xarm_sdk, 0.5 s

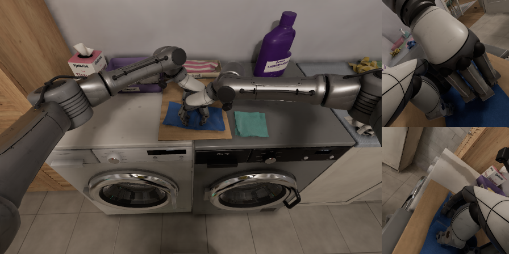R 617 -12 22, 1 1 -100, 14 99 1, 39, tips 14 24 134, 25 79 135, 6 79 135, -11 77 132. L 696 -19 22, 1 -1 -100, 15 99 0, 34, tips 15 -26 134, 25 -76 135, 7 -77 135, -11 -74 131. Base. Head 0 49. Camera 133 0 552, 66 0 -75, 0 -100 0
right.set_servo_cartesian([617.0, -12.3, 22.4, 179.4, 0.4, 172.2])
right.set_gripper_position(320)
right.move_thumb(14.2, 23.8, 133.5)
right.move_index(24.8, 78.9, 135.1)
right.move_middle(6.2, 79.3, 135.1)
right.move_ring(-11.3, 77.3, 131.5)
left.set_servo_cartesian([696.0, -18.6, 22.4, -179.7, 0.4, 171.6])
left.set_gripper_position(279)
left.move_thumb(14.6, -26.0, 133.8)
left.move_index(24.8, -75.9, 135.1)
left.move_middle(6.5, -76.6, 134.8)
left.move_ring(-11.3, -74.2, 131.5)
base.move(0.0, 0.0, 0.0)
head.move(0.0, 48.8)

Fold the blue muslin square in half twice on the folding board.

right.set_servo_cartesian([615.5, -24.9, 17.7, 178.9, 0.3, 172.2])
right.set_gripper_position(75)
right.move_thumb(16.1, 42.8, 129.8)
right.move_index(24.0, 65.6, 132.7)
right.move_middle(6.2, 69.3, 133.8)
right.move_ring(-11.2, 69.1, 131.5)
left.set_servo_cartesian([695.6, -22.7, 17.7, -179.5, 0.2, 171.6])
left.set_gripper_position(92)
left.move_thumb(16.2, -39.6, 131.8)
left.move_index(24.0, -66.5, 134.6)
left.move_middle(6.5, -69.4, 134.0)
left.move_ring(-11.2, -67.6, 131.5)
